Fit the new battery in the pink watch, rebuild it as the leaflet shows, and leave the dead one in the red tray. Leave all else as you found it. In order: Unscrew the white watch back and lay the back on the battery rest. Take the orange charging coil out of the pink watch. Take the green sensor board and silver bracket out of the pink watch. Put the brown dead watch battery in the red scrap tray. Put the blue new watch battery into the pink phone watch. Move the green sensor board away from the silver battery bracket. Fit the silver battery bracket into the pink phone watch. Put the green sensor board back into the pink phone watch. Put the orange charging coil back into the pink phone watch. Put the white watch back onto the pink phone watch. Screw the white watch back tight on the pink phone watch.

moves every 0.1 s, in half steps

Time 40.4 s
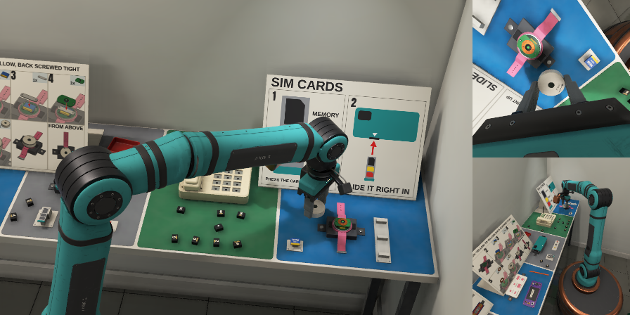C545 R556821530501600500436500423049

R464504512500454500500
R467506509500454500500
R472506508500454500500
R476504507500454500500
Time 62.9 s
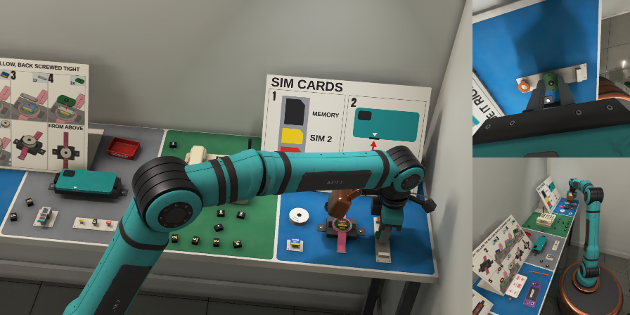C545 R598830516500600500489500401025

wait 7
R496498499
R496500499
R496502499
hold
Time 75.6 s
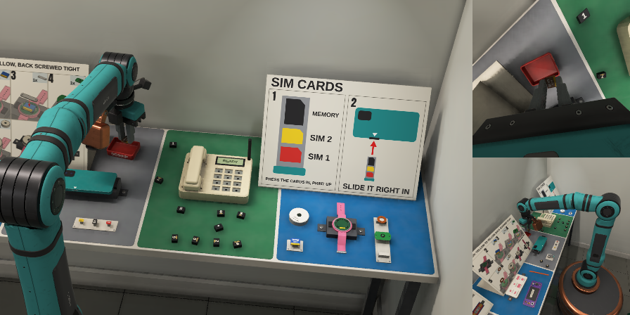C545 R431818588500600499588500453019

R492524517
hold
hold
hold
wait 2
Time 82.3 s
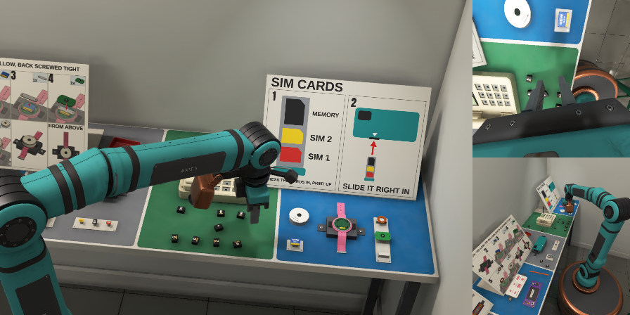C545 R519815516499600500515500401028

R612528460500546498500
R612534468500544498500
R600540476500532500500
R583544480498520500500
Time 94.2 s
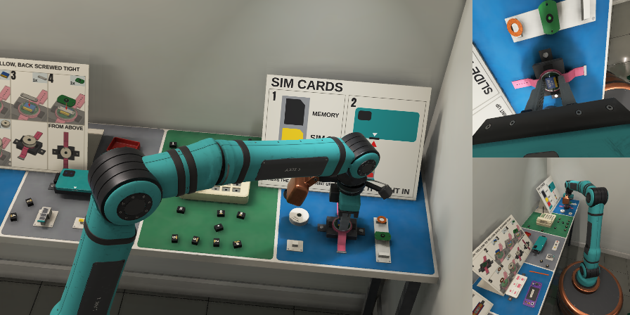C545 R574827524500600500490500401025

hold
hold
hold
R498498500500500498497
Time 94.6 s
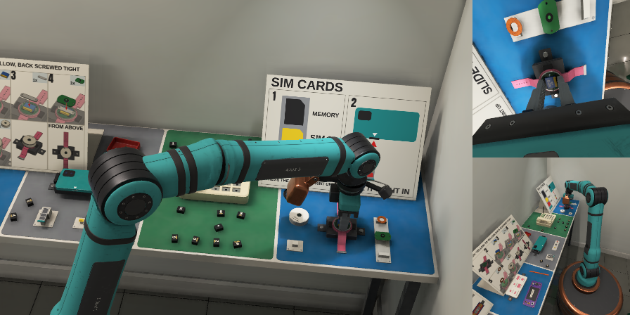C545 R574827524500600500490500401022

R498498500500500498496
hold
R498496500500500500497
hold
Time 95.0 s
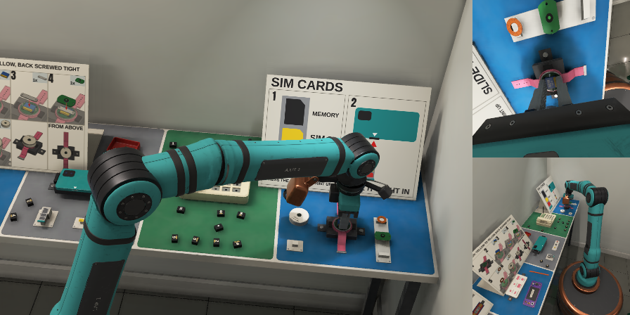C545 R574827524500600500490500401020

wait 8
R498496500500500500496
hold
hold
R498494500500500500505
hold
hold
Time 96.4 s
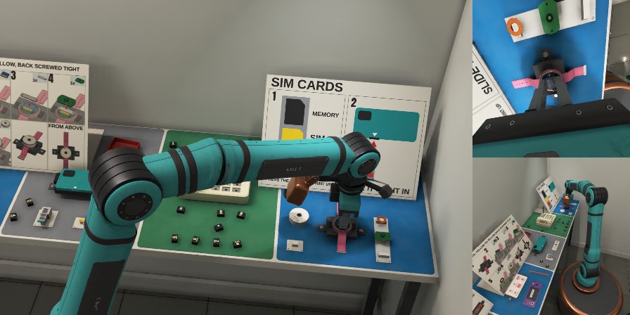C545 R574827524500600500490500400019

hold
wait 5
R498494498500500498504
R497492497
R496490499
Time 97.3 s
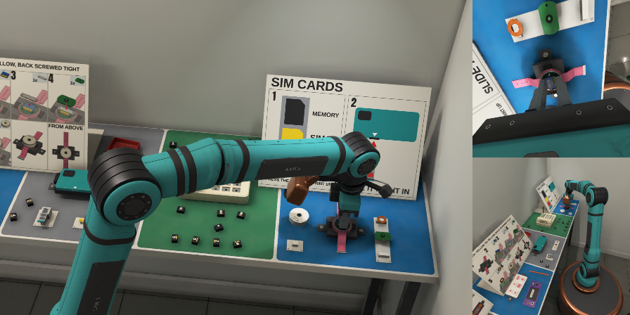C545 R574826524500600500490500401019

R498492500
R498496500
R498500500
R498502500
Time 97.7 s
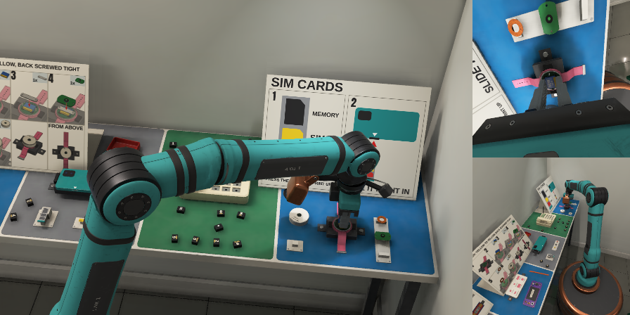C545 R574826524500600500490500401019

R498504500
R498504500
hold
R496502499
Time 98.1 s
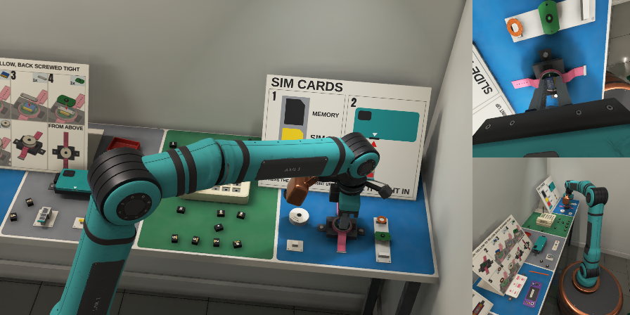C545 R574827524500600500490500401019

R496504499
R498506500
R498506500
hold
hold
hold
hold
hold
hold
hold
hold
R498504500
R498500500
R498498500
R498496500
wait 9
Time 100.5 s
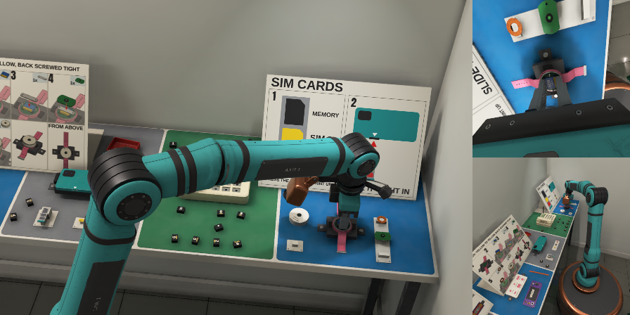C545 R574827524500600500490500401019

hold
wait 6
R496498499500500500516
hold
hold
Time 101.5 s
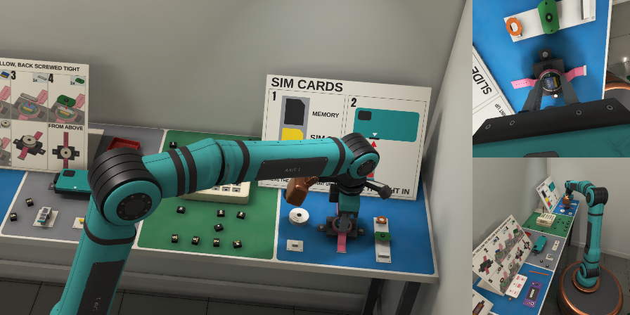C545 R574827524500600500490500401035

hold
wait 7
R498488500
R500480498
R510472494
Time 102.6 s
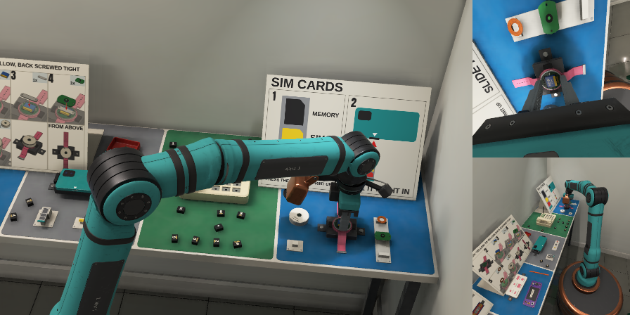C545 R574826524500600500490500400035

R525472491
R542480485
R558490480
R567496476
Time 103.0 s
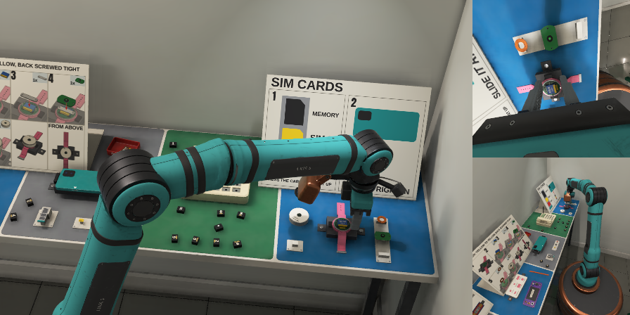C545 R582823521500600500490500400035

R571502475
R569508477
R566514480
R553522481
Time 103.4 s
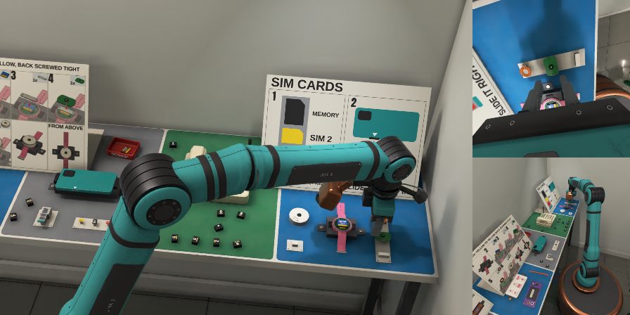C545 R594825518500600500490500400035

R540528485
R523528491
R509526496
hold
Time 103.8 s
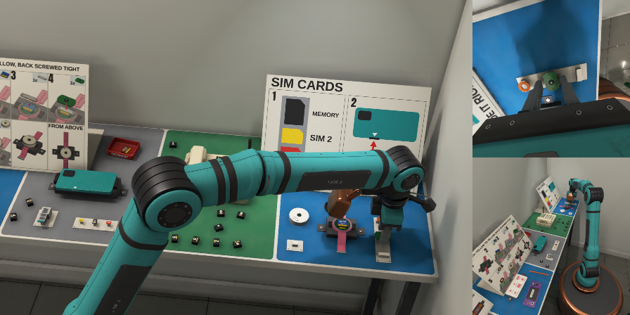C545 R598830516500600500490500401035

R498504500
hold
hold
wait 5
R498498500500500500497
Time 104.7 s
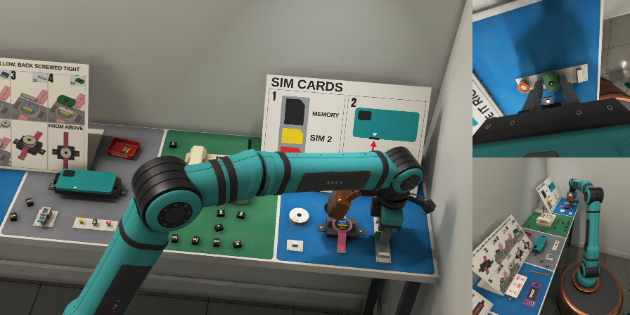C545 R598831516500600500490500401034

R498496500500500500508
hold
R498496500500500500497
hold
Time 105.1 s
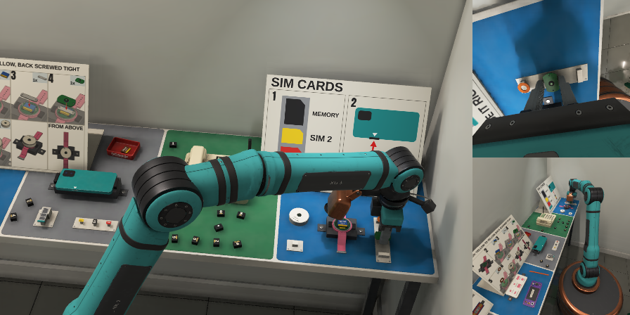C545 R598831516500600500490500401030

R498498500500500500497
hold
R496496499500500500497
hold
hold
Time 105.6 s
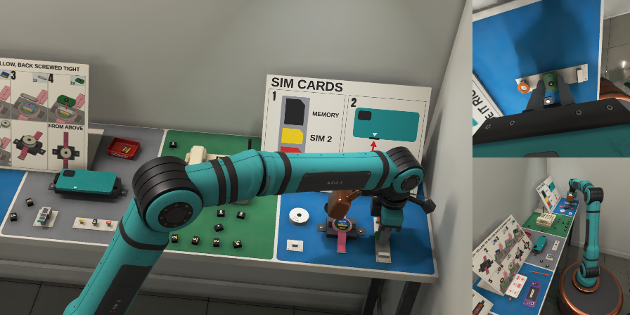C545 R598831516500600500490500401026

hold
hold
hold
R498490500500500498494
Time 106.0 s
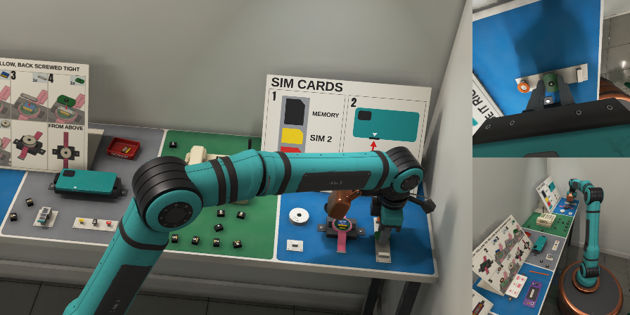C545 R598831516500600500490500401026

R498484500
R494474501
R487468503
R476466507
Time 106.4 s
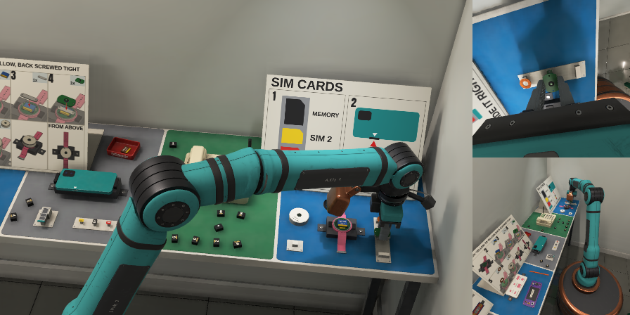C545 R597827516501600500490500401025

R463468510
R447474515
R436478518
R430482521
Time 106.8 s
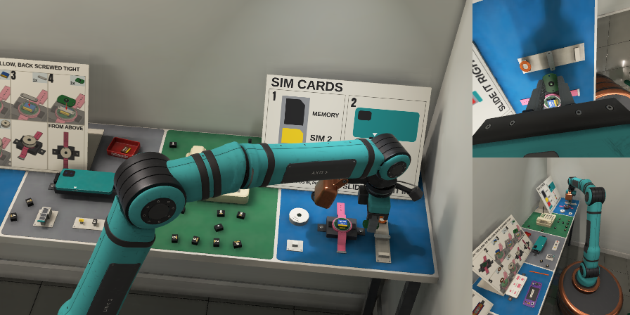C545 R589823519501600500490500401025

R429490523
R433494522
R440498519
R450502513
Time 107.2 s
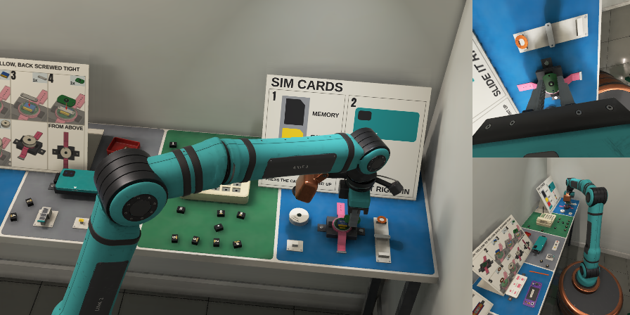C545 R579822522501600500490500401025

R460508511
R474512506
R485512503
R494510501
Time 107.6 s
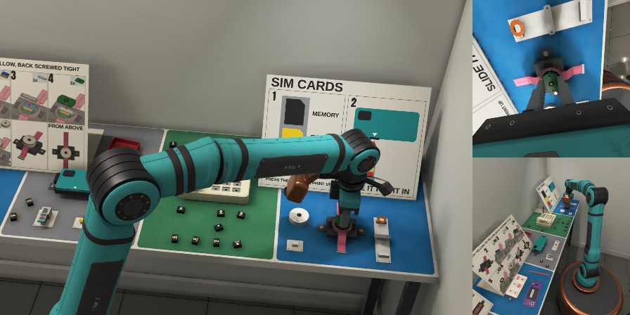C545 R574825524500600500490500401025

hold
hold
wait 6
R498488498500500500507
R504482493
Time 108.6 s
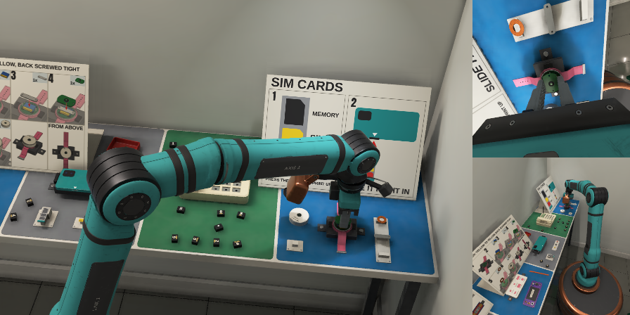C545 R574825524500600500490500401025

R515480481
R528484469
R543492456
R553496448
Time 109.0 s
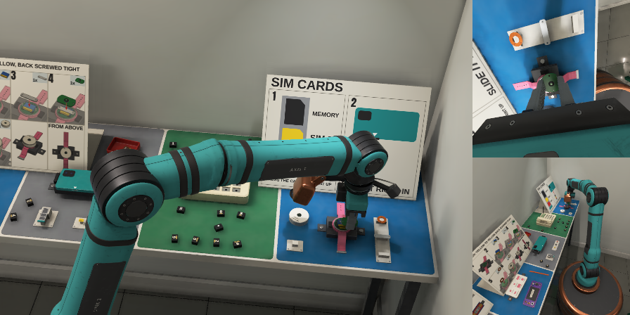C545 R578823519500600500490500400025

R558500442
R559502440
R560508442
R558514445
